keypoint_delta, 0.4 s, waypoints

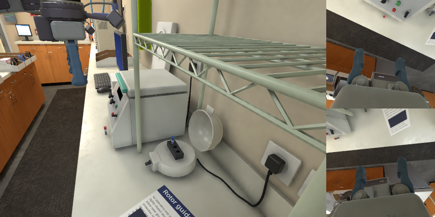R -167 94 325, 0 100 0, 49 0 -87, 72. L -324 128 609, 0 100 0, 49 0 -87, 72. Base. Camera 484, 2 46 89, 100 -4 0

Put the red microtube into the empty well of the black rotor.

R500500500500500501500500501 L500500500500500501500500501 B528488629
